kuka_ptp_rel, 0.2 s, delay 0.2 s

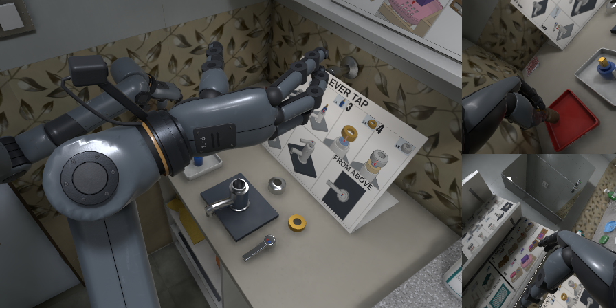R joints 50 14 -39 125 -17 -77 137, 536 76 580, 57 82 7, 82 -57 2, 96, tips 17 -13 122, 29 106 123, 6 107 125, -18 107 121. L joints -9 37 24 101 28 -66 -2, 447 622 96, -4 20 -98, -96 -28 -2, 2, tips 17 -37 123, 24 -57 125, 6 -54 124, -13 -42 57. Torso joints 698. Camera 409 -247 780, 18 67 -72, 96 -26 0

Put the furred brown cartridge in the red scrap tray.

L: PTP_REL {A1 -0.47, A2 -1.09, A3 -0.77, A4 -0.81, A5 -0.95, A6 1.81, A7 -0.04}
L: GRIP(0.0)
